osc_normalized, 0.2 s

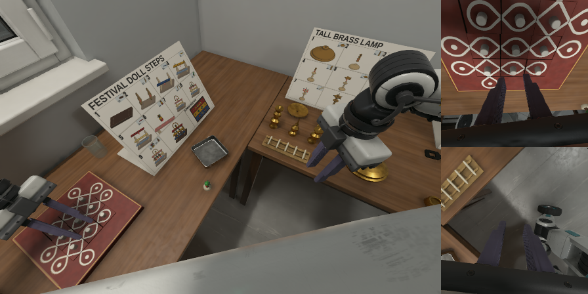R 305 -297 178, 0 1 -100, -100 1 0, 32. L 319 338 59, -25 -45 -85, 87 -49 0, 32. Base. Head -11 54. Camera 141 -14 583, 57 -11 -81, -20 -98 0

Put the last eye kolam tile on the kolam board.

[0.000, 0.000, 0.000, 0.000, 0.000, 0.000, 0.50, 0.001, 0.009, 0.078, 0.000, 0.000, 0.000, 0.50, 0.000, 0.000, 0.000, 0.000, 0.000]
